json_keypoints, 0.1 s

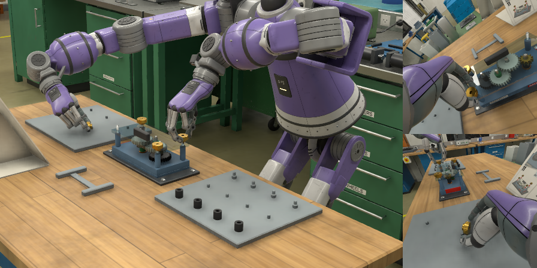R 532 -285 31, -52 32 -79, 52 86 0, 24, tips 15 20 124, 16 74 126, 6 44 74, -10 40 66. L 474 89 96, 0 0 -100, -100 -9 0, 19, tips 15 -30 124, 24 -63 125, 7 -63 125, -10 -42 56. Base. Camera 1408 1311 662, -59 -73 -34, -78 63 1
{"right": {"points": [594.6, -323.0, 126.3, 520.2, -303.8, 31.5, 543.0, -266.1, 31.5], "thumb": [15.1, 19.9, 124.4], "index": [15.5, 74.2, 125.5], "middle": [6.0, 43.6, 74.3], "ring": [-9.8, 40.3, 66.0]}, "left": {"points": [474.5, 89.1, 215.9, 454.7, 87.4, 96.0, 493.3, 91.0, 95.8], "thumb": [15.4, -29.6, 123.8], "index": [23.8, -63.4, 125.5], "middle": [6.6, -63.4, 124.9], "ring": [-10.0, -42.5, 55.9]}, "base": [0.0, 0.0, 0.000]}

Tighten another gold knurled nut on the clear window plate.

{"right": {"points": [594.4, -322.9, 124.5, 520.0, -303.9, 29.7, 542.8, -266.1, 29.7], "thumb": [15.0, 19.8, 124.4], "index": [15.4, 74.3, 125.5], "middle": [6.0, 43.1, 74.9], "ring": [-9.8, 40.4, 65.8]}, "left": {"points": [474.3, 89.2, 216.0, 462.0, 88.1, 96.0, 485.5, 90.3, 95.9], "thumb": [15.5, -37.9, 121.6], "index": [22.8, -58.3, 124.1], "middle": [5.6, -59.4, 124.8], "ring": [-10.0, -43.5, 55.8]}, "base": [0.1, 0.1, 0.000]}
